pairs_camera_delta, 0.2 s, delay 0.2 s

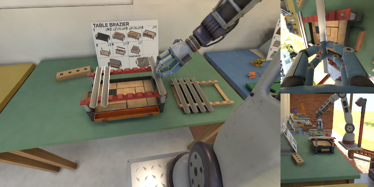R 81 -96 495, -69 53 49, 71 37 60, 0, tips 18 -8 145, 18 5 145, -18 5 145, -18 -7 146. Base. Camera 503, 0 -65 -76

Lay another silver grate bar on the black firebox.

position x=-59 y=+6 z=-6 rotation rx=+0.0 ry=-0.2 rz=+0.2 thumb thumb_x=+0 thumb_y=+11 thumb_z=-6 index index_x=+0 index_y=-15 index_z=-8 middle middle_x=+0 middle_y=-16 middle_z=-8 ring ring_x=+0 ring_y=+20 ring_z=-10 | base forward=+0 left=+0 turn_left=+0.0
